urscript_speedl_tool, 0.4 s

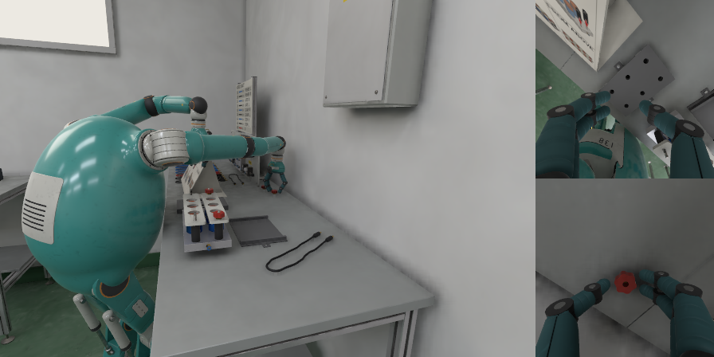R 45 366 1382, -4 100 2, -89 -4 45, 39, tips 0 -29 145, 12 28 146, -12 28 146. L -288 204 1179, -3 100 1, 88 3 -47, 39, tips 0 29 145, 12 -27 146, -12 -28 146. Base. Camera 390, 1 22 98, 100 -2 0

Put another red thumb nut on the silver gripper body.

speedl(in_tool([0.000, -0.001, 0.007, 0.00, 0.00, 0.01]), a=5) # right
rq_move(201) # right
set_thumb([0.000, 0.016, 0.000]) # right
set_index([0.000, -0.016, 0.000]) # right
set_middle([0.000, -0.015, 0.000]) # right
speedl(in_tool([0.000, 0.000, 0.000, 0.00, 0.00, 0.00]), a=5) # left
rq_move(175) # left
set_thumb([0.000, 0.000, 0.000]) # left
set_index([0.000, 0.000, 0.000]) # left
set_middle([0.000, 0.000, 0.000]) # left
set_base([0.000, 0.000, 0.000])
